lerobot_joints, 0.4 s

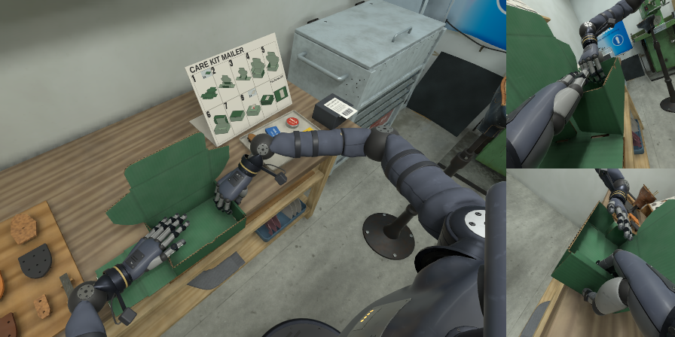R joints 70 40 -84 86 109 -52 -54, 542 -95 851, 1 9 -100, 8 99 9, 3, tips 16 40 121, 21 58 124, 4 59 124, -12 60 120, -28 60 109. L joints 41 39 -50 72 130 -60 -76, 542 112 839, -7 -61 -79, -25 78 -58, 29, tips 54 -104 74, 27 -143 97, 4 -153 102, -17 -145 98, -40 -123 85. Torso joints 670. Base. Camera 205 178 1578, 44 -46 -78, -69 -72 4
{"right_j1.pos": 70.2, "right_j2.pos": 40.2, "right_j3.pos": -84.0, "right_j4.pos": 85.6, "right_j5.pos": 108.6, "right_j6.pos": -52.0, "right_j7.pos": -53.7, "right_grip.pos": 3, "right_thumb_x.pos": 15.5, "right_thumb_y.pos": 40.0, "right_thumb_z.pos": 121.3, "right_index_x.pos": 21.1, "right_index_y.pos": 57.9, "right_index_z.pos": 124.2, "right_middle_x.pos": 4.0, "right_middle_y.pos": 58.7, "right_middle_z.pos": 124.3, "right_ring_x.pos": -12.4, "right_ring_y.pos": 59.7, "right_ring_z.pos": 120.5, "right_little_x.pos": -28.0, "right_little_y.pos": 59.7, "right_little_z.pos": 109.3, "left_j1.pos": 41.3, "left_j2.pos": 38.6, "left_j3.pos": -50.5, "left_j4.pos": 72.4, "left_j5.pos": 129.5, "left_j6.pos": -60.5, "left_j7.pos": -76.4, "left_grip.pos": 30, "left_thumb_x.pos": 53.9, "left_thumb_y.pos": -104.4, "left_thumb_z.pos": 74.4, "left_index_x.pos": 26.8, "left_index_y.pos": -143.4, "left_index_z.pos": 96.9, "left_middle_x.pos": 4.1, "left_middle_y.pos": -152.9, "left_middle_z.pos": 102.4, "left_ring_x.pos": -17.4, "left_ring_y.pos": -144.8, "left_ring_z.pos": 97.7, "left_little_x.pos": -39.7, "left_little_y.pos": -123.0, "left_little_z.pos": 85.4, "t1.pos": 670.3, "forward.pos": 0.0, "left.pos": 0.0, "turn_left.pos": 0.0}

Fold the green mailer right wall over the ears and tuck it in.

{"right_j1.pos": 70.0, "right_j2.pos": 40.0, "right_j3.pos": -84.2, "right_j4.pos": 85.5, "right_j5.pos": 108.4, "right_j6.pos": -51.8, "right_j7.pos": -53.6, "right_grip.pos": 0, "right_thumb_x.pos": 19.5, "right_thumb_y.pos": 63.4, "right_thumb_z.pos": 109.6, "right_index_x.pos": 19.8, "right_index_y.pos": 42.7, "right_index_z.pos": 117.8, "right_middle_x.pos": 4.9, "right_middle_y.pos": 51.7, "right_middle_z.pos": 120.4, "right_ring_x.pos": -12.1, "right_ring_y.pos": 58.3, "right_ring_z.pos": 119.8, "right_little_x.pos": -27.5, "right_little_y.pos": 57.8, "right_little_z.pos": 108.9, "left_j1.pos": 41.7, "left_j2.pos": 38.6, "left_j3.pos": -50.7, "left_j4.pos": 72.3, "left_j5.pos": 129.5, "left_j6.pos": -60.9, "left_j7.pos": -75.1, "left_grip.pos": 31, "left_thumb_x.pos": 55.9, "left_thumb_y.pos": -104.3, "left_thumb_z.pos": 74.4, "left_index_x.pos": 26.9, "left_index_y.pos": -143.5, "left_index_z.pos": 96.9, "left_middle_x.pos": 4.0, "left_middle_y.pos": -153.0, "left_middle_z.pos": 102.2, "left_ring_x.pos": -17.4, "left_ring_y.pos": -145.0, "left_ring_z.pos": 97.5, "left_little_x.pos": -41.1, "left_little_y.pos": -126.5, "left_little_z.pos": 78.7, "t1.pos": 670.0, "forward.pos": 0.0, "left.pos": 0.0, "turn_left.pos": 0.0}
